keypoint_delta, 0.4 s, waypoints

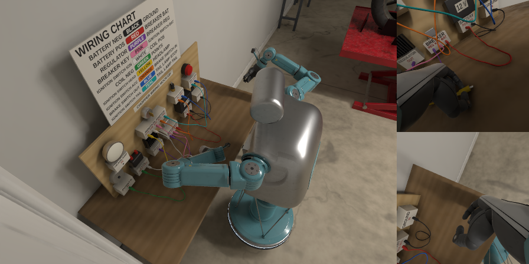R 228 960 1174, -78 41 -48, 17 87 47, 10, tips 17 29 107, 18 65 108, 7 43 74. L -14 1131 723, 15 97 20, 80 0 -59, 1, tips 18 -34 106, 19 -57 108, 6 -44 64. Base. Camera 1927, -5 78 62, 100 6 0

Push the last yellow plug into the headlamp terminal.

R500500500500496498501504502t501499500i500500500m500500499 L493479506517497488524501482t501493497i501507497m500499499
